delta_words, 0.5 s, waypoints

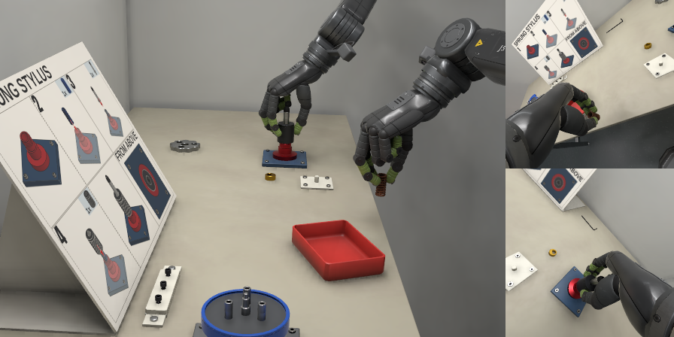R 77 358 1283, -1 100 0, -98 -1 -18, 26, tips 15 25 124, 24 65 125, 7 67 125, -10 43 55, -22 42 51. L 208 336 955, 0 100 0, 99 0 11, 8, tips 15 -34 124, 24 -56 126, 6 -59 125, -10 -43 56, -22 -42 51. Base. Camera 427, 1 33 94, 100 -3 0

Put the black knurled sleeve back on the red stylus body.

R down 2 cw 36 close 15t503517495i499493498m499489495r500500500l500500500 L right 0 close 8t501492498i499503499m500505498r500500500l500500500 B500500500
